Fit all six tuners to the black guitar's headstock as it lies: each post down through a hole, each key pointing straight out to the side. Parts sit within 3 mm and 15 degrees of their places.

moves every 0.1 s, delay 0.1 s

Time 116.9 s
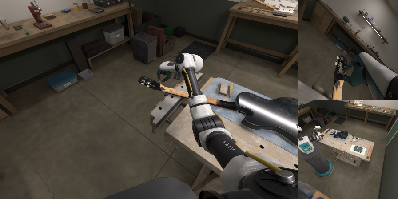C548 R515628410485595528418473550007t515531624i517561626m507545563r490543556l478542551e547606309 E482548

R481500512519492487500
R490501504515494489500
R495500500510496493500t502514496i501485495
R498499499505498497500t502509498i500490497r500501499
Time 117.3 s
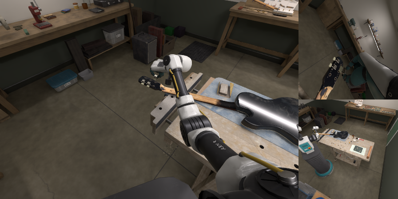C548 R510628415496588547410477536007t515531624i516561626m507545563r490543556l478542551e540607308 E482548

Rt502507498i500492497
hold
Rt501509498m500500501r500500501
R499501499i501492498
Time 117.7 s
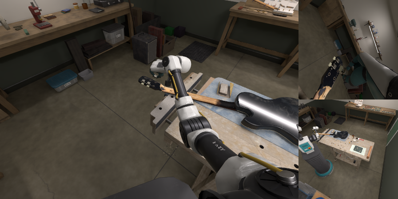C548 R510628415496588548409477535008t516530624i515561625m507545563r490543556l478542551e540608308 E482548

R500511499500498499500
R501522500500497498500
R501524500500497499500
R499521500
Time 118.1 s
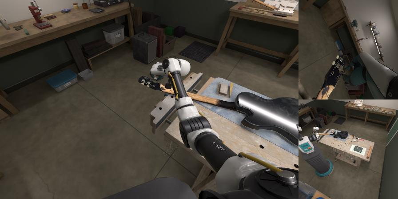C548 R510636415496588548408478532008t516531625i515562626m507545563r490543557l478542551e540608308 E482548

R498516499
R498512499t500508498
hold
R499500498
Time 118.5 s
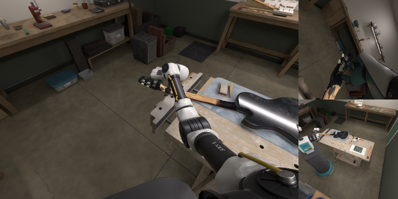C548 R510642416496588548408478532008t516531625i515562626m507545563r490543557l478542551e539608308 E482548

R499498498
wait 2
R499499500501500499500
R498500501503500498500
R498501502504501498500
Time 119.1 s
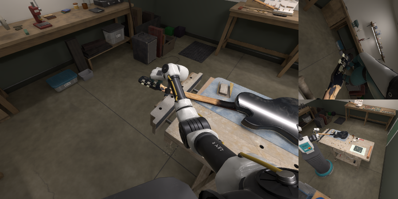C548 R509642416496587549408478532008t516531625i515562626m507545563r490543557l478542551e539608308 E482548

R498502503
R498502503
R498502502503500500500t499508498
R498503499506501500500
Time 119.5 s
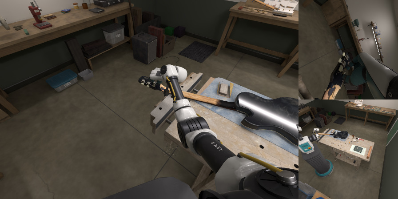C548 R509644418498586551408479532008t516531625i515562626m507545563r490543557l478542551e538608308 E482548

R498505495511502501500
R498506493515503502500t501509497i502489496
R498507493515503502500t501511497i502487496r500500499
R498507495512503501500t502513496i502486495m500500499
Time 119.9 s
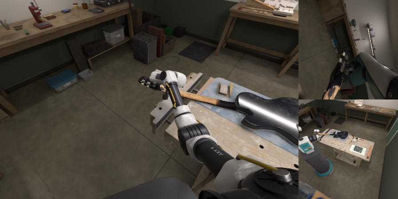C548 R509645418498578563409473531007t514531624i515562626m507545563r490543557l478542551e539613303 E482548

R499498500498500500500t503516495i503484495
Rt504517495i503483495
hold
Ri502483494
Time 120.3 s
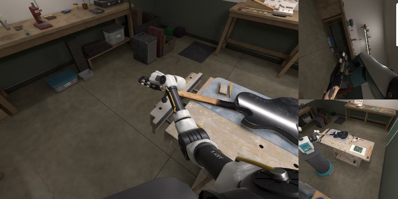C548 R508645418498575566409471531007t514531624i516561626m507545563r490543556l478542551e539615301 E482548

hold
hold
R500498498t504517495
R500496499
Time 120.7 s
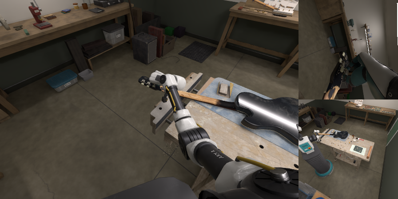C548 R508645417498575566409471531007t514531624i515561626m507544563r490543556l478542551e539615301 E482548

R500495497497500499500
R500493496494500499500t503513496i502488496
R500493495492501499500t502508498i501493498
R500494495492501499500
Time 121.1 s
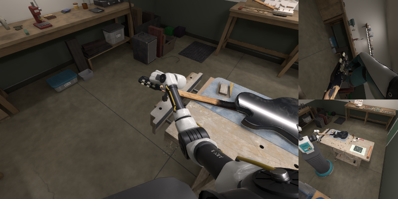C548 R509643416499579561409474532007t516530624i515561626m507544563r490543556l478542551e539614302 E482548

R499497495t500508498i501492498m500500501
hold
hold
R499497499
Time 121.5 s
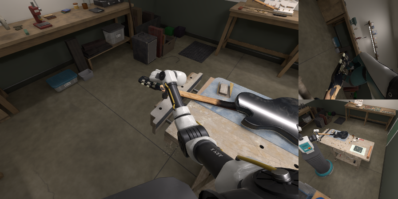C548 R509643415500583556409476534008t515530624i515562626m507544563r490543556l478542551e538613303 E482548

hold
hold
hold
R500498501499497500500
R500499504499494499500
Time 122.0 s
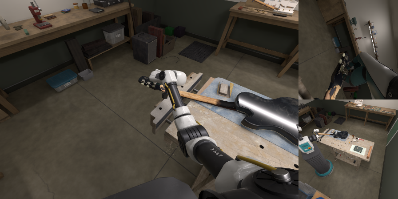C548 R509643415499583556409476533008t515530624i515562626m507544563r490543556l478542551e539612303 E482548

R500500505499494499500
R499501503499496500500
R499501502501499500500
R499502500503500500500
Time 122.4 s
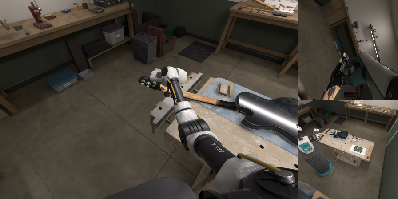C548 R509644417496583555407477528008t515530624i515562626m507544563r490543556l478542551e539609306 E482548

R498503497507501501500
R498504495513503502500
R499505494516504502500
R499505494515503502500t501510497i502489496
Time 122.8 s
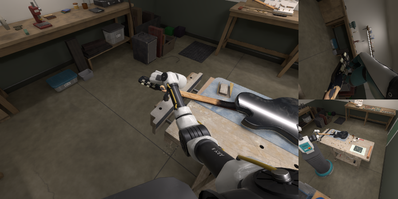C548 R509646417497574567408471527008t515530624i515562626m507544563r490543556l478542551e540615300 E482548

R498504496511502501500t500508498i501491497
R498503497506501500500
R498501497501500500500
R499500497498500500500t501510497i501490497
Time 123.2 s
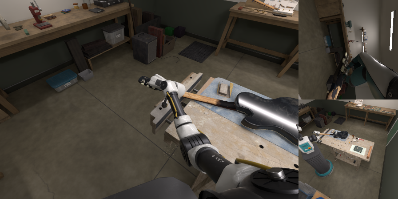C548 R508647416497567575409468526008t515530624i515561625m507544563r490543556l478542551e540618297 E482548

R500499498494499499500t501509498i501492498
R500498500490498499500
R500498503488497498500
R499499505487497498500t501508498r500500501
